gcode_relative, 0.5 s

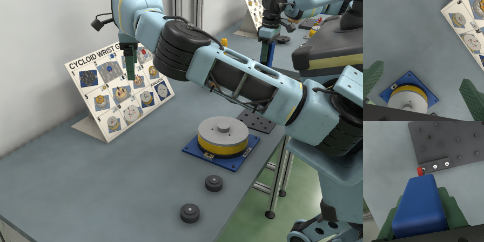R 398 -356 199, 0 -1 -100, 1 100 -1, 42. L 618 188 302, 0 0 -100, 60 -80 0, 110. Base. Camera 12 855 688, 46 -70 -54, -84 -54 0

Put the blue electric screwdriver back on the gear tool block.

T1 G91 G1 X33.9 Y-4.5 Z32.4 A0.0 B0.0 C0.2 S31.8
